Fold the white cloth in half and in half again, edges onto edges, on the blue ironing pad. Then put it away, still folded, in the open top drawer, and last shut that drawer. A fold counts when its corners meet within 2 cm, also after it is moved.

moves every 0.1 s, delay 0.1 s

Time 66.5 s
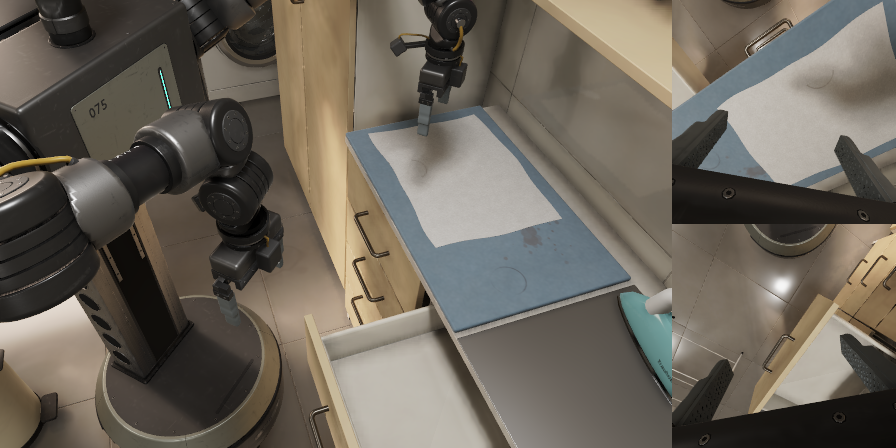C547 R472668367500600500544500590110e437585319 L551661469500600500544500590110e514580518

hold
R500497500 L500497500
R500491500e500491500 L500491500e500491500
R500484500e500484500 L500484500e500484500
R499483500e501482500 L499483500e501482500
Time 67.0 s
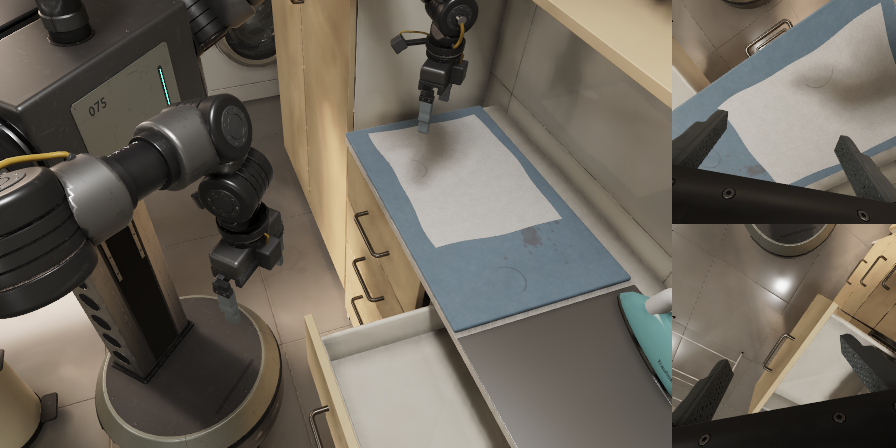C547 R472667367500600500544500590110e437583319 L551660469500600500544500590110e514579518

R499490500 L499489500e501489500
hold
hold
hold
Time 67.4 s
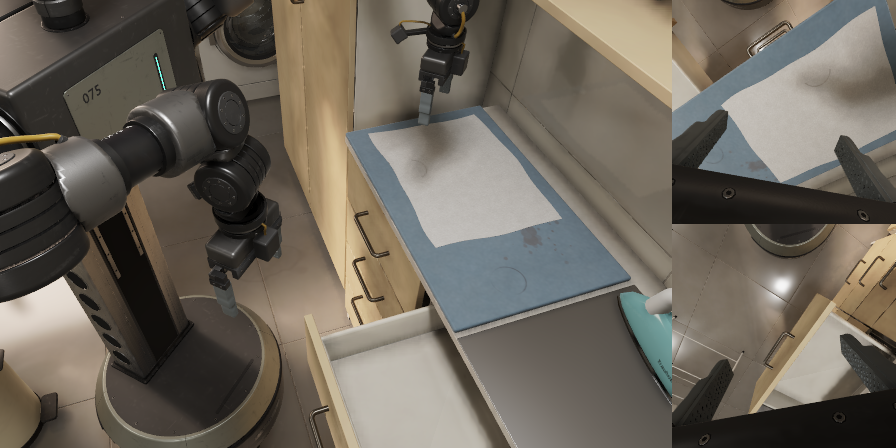C547 R472662367500600500544500590110e438579319 L550655469500600500544500590110e514574518

hold
hold
R498503495500506498460e494498496 L501504500500507500500
R496508489501514497460e488495492 L503509500500514500500
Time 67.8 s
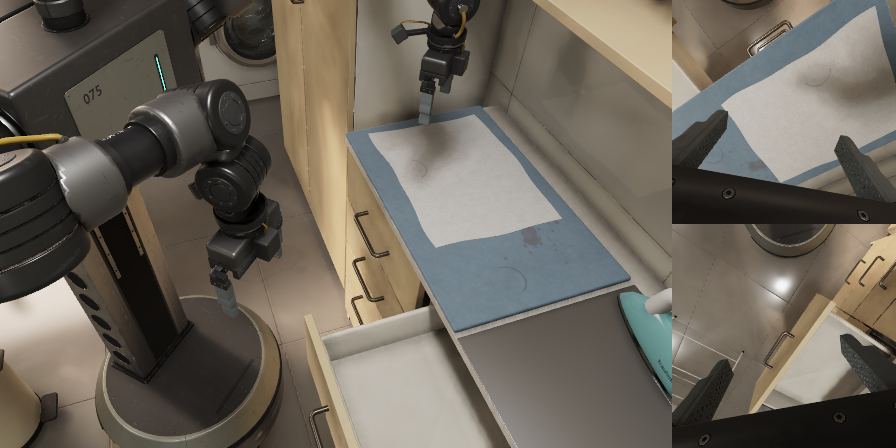C547 R472662367500600500544500590110e437579319 L551655469500600500544500590110e514574518

R494514483501522495460e482493488 L505514500500522500500
R493517478502527494460e480500482 L506516500500528500500
R491520475503531493460e478512474 L507520500500533500500
R491522472505534492460e475520469 L508522500500537500500
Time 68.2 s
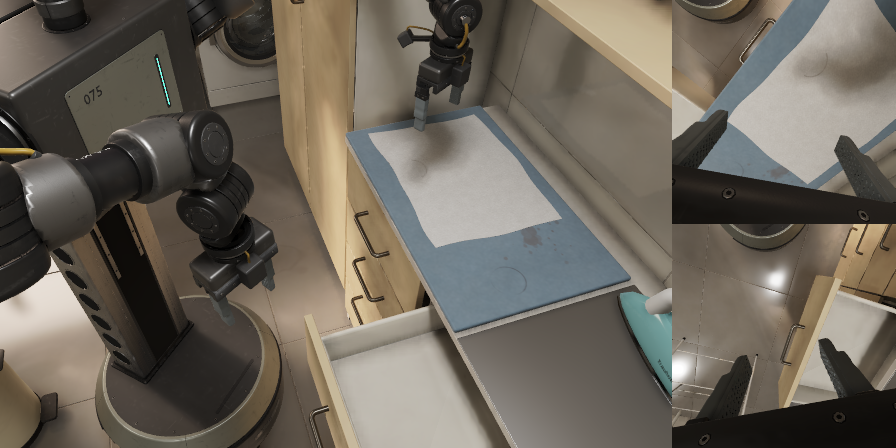C547 R470668359507600501570495571062e432577314 L553661470500600500571500570110e516576517

R490523470506536491460 L508524500500539500500e508515497
R491523470507537491460 L508524500500539500500e509519499
R491523471508536492500e468532469 L508523501500538499500e508520500
R491523471509536492500 L509523501499539500500e508518498
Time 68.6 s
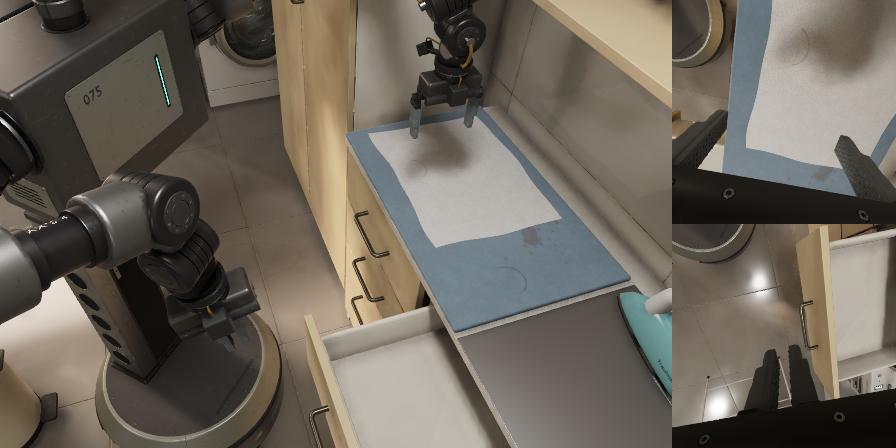C547 R467677348520598503594480528005e421586302 L556671469499600500597500525110e519581515

R490523471510535493500 L509523501500539500500e508519498
R490523470511535493500 L508523500500539500500e507518497
R491523470512535493500 L508523500500538499500e507519497
R490523472513534493500 L508523500500538500500e506518497
